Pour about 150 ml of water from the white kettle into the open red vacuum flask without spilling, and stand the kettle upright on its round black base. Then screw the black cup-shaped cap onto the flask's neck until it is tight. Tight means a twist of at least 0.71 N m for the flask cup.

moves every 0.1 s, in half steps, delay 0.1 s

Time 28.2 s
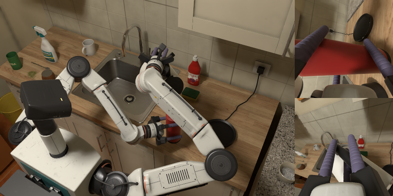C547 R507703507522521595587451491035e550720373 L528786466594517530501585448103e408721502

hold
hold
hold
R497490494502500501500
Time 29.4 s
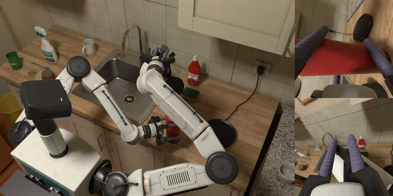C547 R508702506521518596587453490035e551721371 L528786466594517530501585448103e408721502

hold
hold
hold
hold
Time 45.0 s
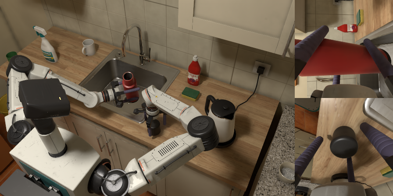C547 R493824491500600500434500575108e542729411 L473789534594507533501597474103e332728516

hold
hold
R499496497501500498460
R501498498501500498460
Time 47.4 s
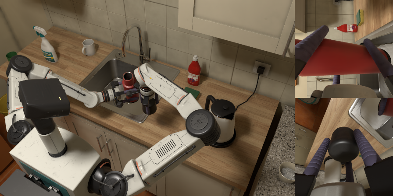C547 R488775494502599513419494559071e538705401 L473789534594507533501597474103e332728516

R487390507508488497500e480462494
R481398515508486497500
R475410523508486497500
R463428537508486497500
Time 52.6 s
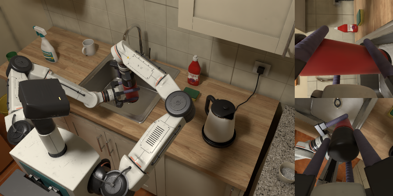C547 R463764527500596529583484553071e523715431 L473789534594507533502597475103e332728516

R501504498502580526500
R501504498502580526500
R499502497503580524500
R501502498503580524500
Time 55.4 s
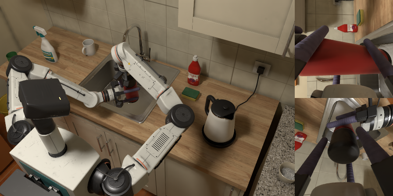C547 R463765527500595530446525420085e522737437 L473789534594507533502597474103e332728516

R502496496500418473500
R500496496500418475500
R500496496500418475500
R500498496500416473500e501458489
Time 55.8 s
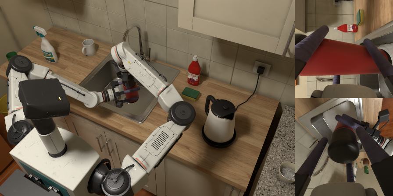C547 R463765527500595530510530405085e523731435 L473789534594507533502597474103e332728516

R500498496500418473500e501434480
R502496496499444484500e498448486
hold
R500498496500498500500
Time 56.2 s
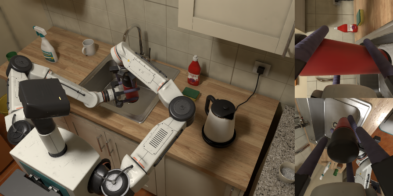C547 R463765527500596530558524422085e523721432 L473789534594507533502597474103e332728516

R499498497500500500460
R499498497500500500460
R500498496502500501460
R500498496502500501460
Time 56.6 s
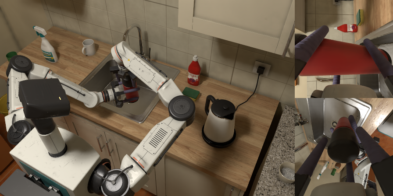C547 R463765527500596529558524422083e523721432 L473789534594507533502597474103e332728516

R502496496500500500490
R502498496500500500490
R500498496502504501490
R500498496501528507500
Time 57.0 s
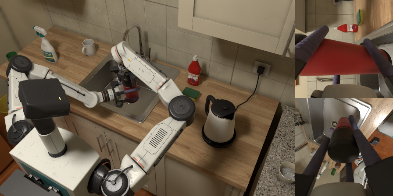C547 R463765527500596530558524422071e524721432 L473789534594507533501597475103e332728516

R500498496500558518500
R502498496501572523500
R502498496501576523500
R502498496501578523500
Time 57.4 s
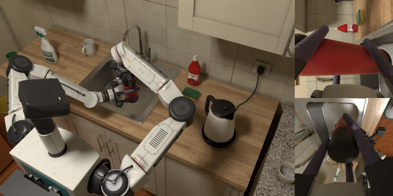C547 R463765527500595530516529406071e524724433 L473789534594507533501597475103e332728516

R500498496501576523500
R500498496501564521500
R499498497501550516500
R501498498502544514500
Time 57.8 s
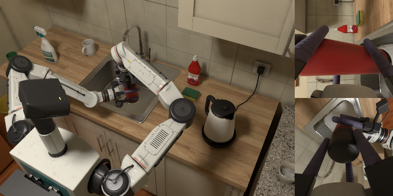C547 R463765527500596529465527411071e523727435 L473789533595508531500597475103e331728516

R502496496502544514500
R502496496502546514500
R500498496502548514500
R501498498502536510500
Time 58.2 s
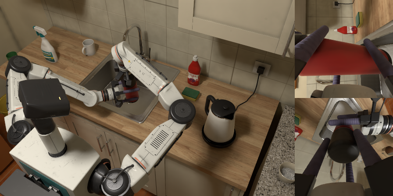C547 R463765527500596529443524422071e523729435 L473789533595508529500597475103e331728516

L500494500499490497490
R502496496503514504500 L499494502499488497490
R502496496 L500494500501488498490
L499494502499484497500
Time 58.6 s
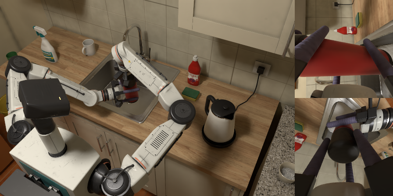C547 R463765527499596529434521428071e523730435 L473789533595508529499597475101e330728516

hold
hold
hold
hold
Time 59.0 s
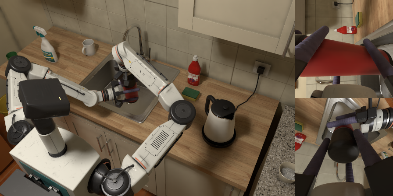C547 R463765527499596529435521427071e523730435 L473789533595509529499597475101e331728516

hold
R501494498 L500494500500484496500
L500494500500482496500
R501494498504516502500
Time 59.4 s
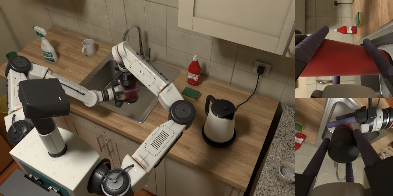C547 R463765527499596528435521427071e523730435 L473789533595508530500597474101e331728516

hold
hold
R503494499504516502515
hold
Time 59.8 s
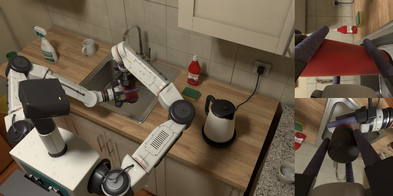C547 R463765527499596528435521427071e523730435 L473789533595508530500597474101e331728516

hold
hold
hold
hold
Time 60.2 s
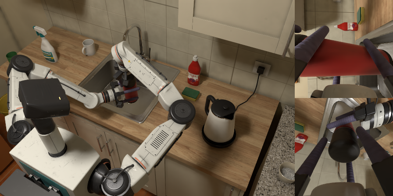C547 R463765527500596529431521431086e523730435 L473789534593507537503597474101e333728516

R498490495
R499472488
R499452481
R498434474
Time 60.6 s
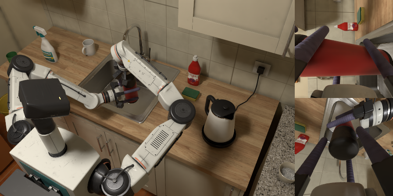C547 R463761526501595530430522432086e523727434 L473789534593507537503597474101e333728516

R500420470
R503418468
R513422466500502500503 L505496494
R533434459499502497500 L519496490497500501500
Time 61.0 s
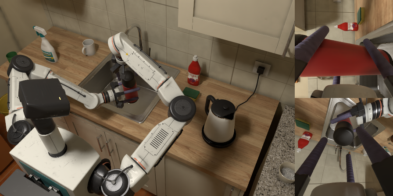C547 R463744520501595530430522432086e523717431 L473789534593507537503597474101e334728517

R556448448498502495509 L535494485496498500500
R582464439498502490500 L553492476494498499500
R599474432498504490506 L567490467491498500500
R602476429498504490500 L578490464489498499500
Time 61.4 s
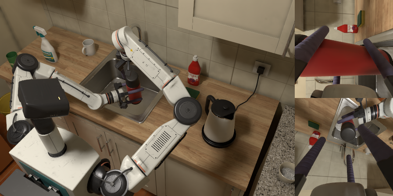C547 R477734509506595530430525433100e532711417 L482788530593508537504595470101e346726519

R602478429498504487506 L581490461488498498500
R601476431498504487500 L581490461488498498500
R599476432498504487506 L580490463488498501500
R593478434498504487500 L580492463489498499500e575494494
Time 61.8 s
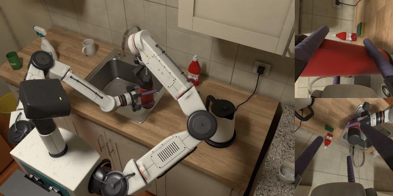C547 R501729495515595529430531435112e541708398 L500787523592510538506592460101e366724519

R582482443497504489500 L578492462489500499500e573502491
R561486457497502492500 L573496464489498499500e570498487
R537490472 L569498466492498498500e566500485
R514494487 L567500467494498499500e563504483
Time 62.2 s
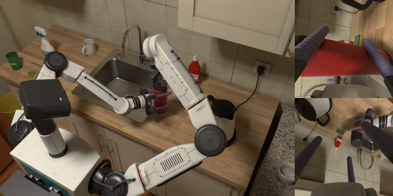C547 R517726484521594528431534436113e544707386 L518787515592513537507588452101e383725516

R499496497 L561504469494498499500e559506481
L560504468e555510481
L555508468498500499500e550514481
L552510469e550514479
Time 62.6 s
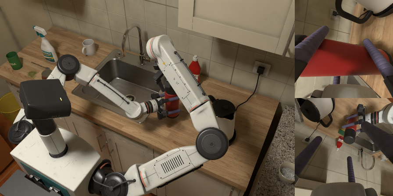C547 R518726483522594527431534436113e544707386 L533789508592514537508585449101e397728511

L550512470e545516478
L549514471e543520477
L547514470e542522477
L545514469e541520474
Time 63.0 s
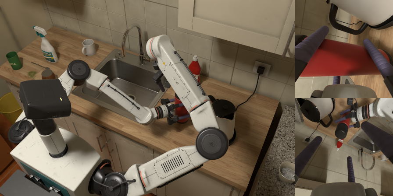C547 R519726483522594527431534436113e544707386 L545792501592514537508585448101e408733505

L541512474e535520476
L533508481e526514480
L520504488e516510486
L505500494e503504495
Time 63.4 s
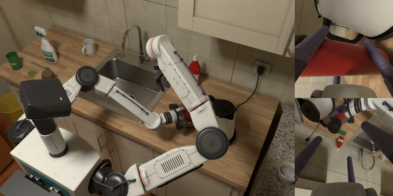C547 R519726483522594527431534436113e544707386 L554796496592514537508585448101e416737500

Le496500503
L495494502500502500500e494496503
L497494501500504500500e494496503
L498496499502504501500e496502503
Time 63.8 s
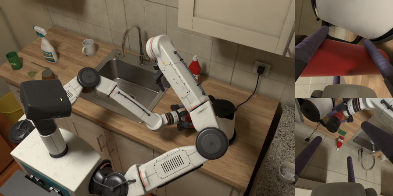C547 R518726483522594527431534436113e544707386 L555796496592514536507585448101e416736500

Le500502500
L496494500500502500500
hold
hold
